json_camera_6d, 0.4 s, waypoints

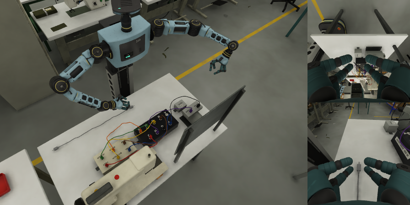R -194 -2 1443, 65 -13 75, 63 65 -43, 20, tips 19 -19 109, 19 18 108, -19 21 131, -19 -21 131. L 459 -238 1457, -44 72 53, 61 68 -42, 24, tips 19 20 109, 19 -20 109, -19 -21 131, -19 21 131. Base. Camera 1306, 6 -55 -83
{"right": {"position": [-0.194, -0.002, 1.443], "rotation": [0.432, -0.753, -0.497, 0.630, 0.646, -0.432], "gripper": 0.020, "thumb": [0.019, -0.019, 0.109], "index": [0.019, 0.018, 0.108], "middle": [-0.019, 0.021, 0.131], "ring": [-0.019, -0.021, 0.131]}, "left": {"position": [0.459, -0.238, 1.457], "rotation": [0.661, -0.137, 0.738, 0.607, 0.675, -0.419], "gripper": 0.024, "thumb": [0.019, 0.020, 0.109], "index": [0.019, -0.020, 0.109], "middle": [-0.019, -0.021, 0.131], "ring": [-0.019, 0.021, 0.131]}, "base": [0.000, 0.000, 0.000]}

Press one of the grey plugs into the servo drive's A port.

{"right": {"position": [-0.175, 0.014, 1.486], "rotation": [0.450, -0.714, -0.537, 0.592, 0.688, -0.419], "gripper": 0.021, "thumb": [0.019, -0.019, 0.109], "index": [0.019, 0.018, 0.109], "middle": [-0.019, 0.021, 0.130], "ring": [-0.019, -0.022, 0.130]}, "left": {"position": [0.459, -0.238, 1.457], "rotation": [0.661, -0.137, 0.738, 0.607, 0.676, -0.419], "gripper": 0.023, "thumb": [0.019, 0.020, 0.109], "index": [0.019, -0.020, 0.109], "middle": [-0.019, -0.021, 0.130], "ring": [-0.019, 0.022, 0.130]}, "base": [0.000, 0.000, 0.000]}
